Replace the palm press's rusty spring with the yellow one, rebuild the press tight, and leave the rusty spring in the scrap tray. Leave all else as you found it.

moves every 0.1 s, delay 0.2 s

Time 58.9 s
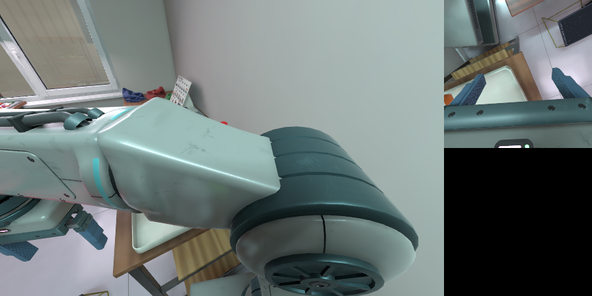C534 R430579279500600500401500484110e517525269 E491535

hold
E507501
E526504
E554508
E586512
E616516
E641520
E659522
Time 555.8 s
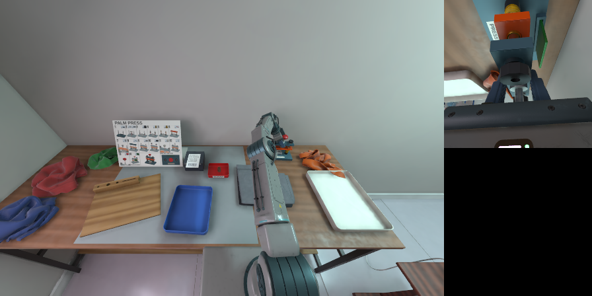C542 R604663439558582498504500600036e542602357 E500542

R499494497
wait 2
R499494498
R500495498
R500496498
R499497498
hold
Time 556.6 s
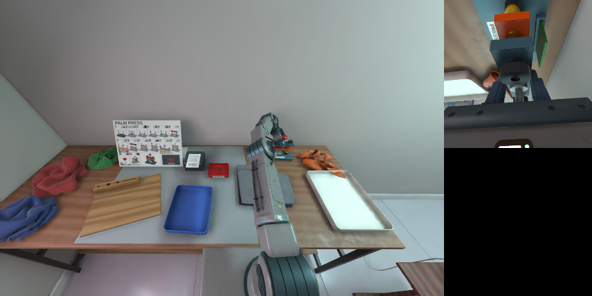C542 R603663439559581498504500600036e541602357 E500542

hold
R500501498500501502534
R499497498
R499496498
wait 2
R500503499500500500500
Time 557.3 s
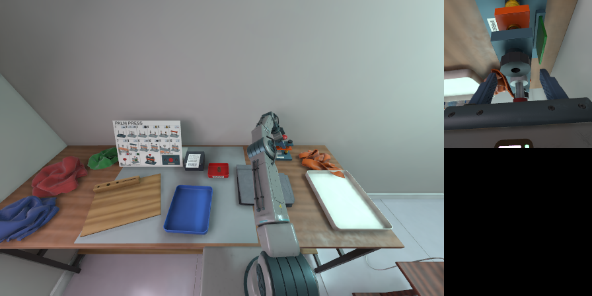C541 R603661440558582498504499600070e542602358 E500542

R499502500
R498501500
R498499500
R496493500
R490486500
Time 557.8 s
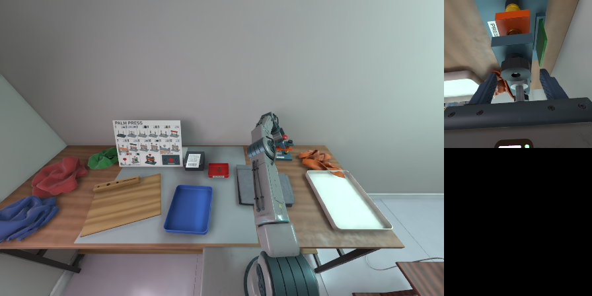C541 R603662440558582498504500600070e542602358 E500542

R484479501
R481474501
R483470501
R485468500
R490467500
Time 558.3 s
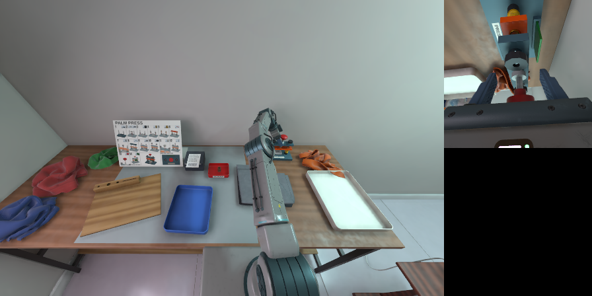C541 R597655440557582498504500600070e538598357 E500542

R495467498
R499471492
R500477484
R500484476e472467486
R500489470
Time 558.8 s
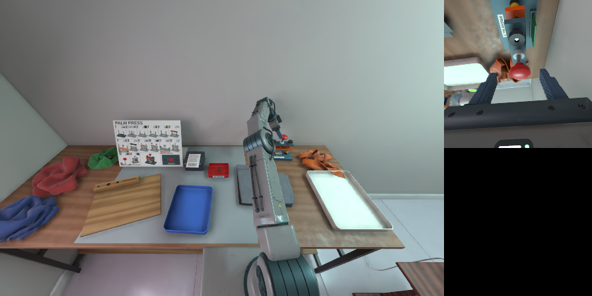C541 R593639439557582498504500600070e536589355 E500542

R500492467
R500492466
R500492466
R500493467
R500494473
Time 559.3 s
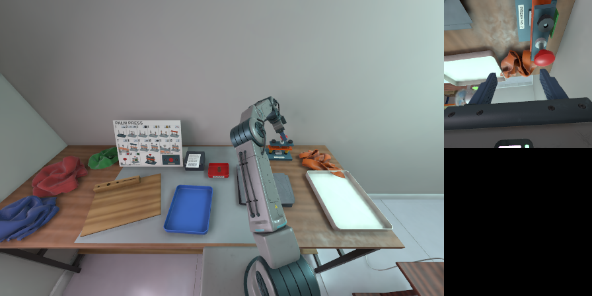C541 R593633424557582498504499600070e523572346 E500542

R501496481
R500498491
hold
hold
hold
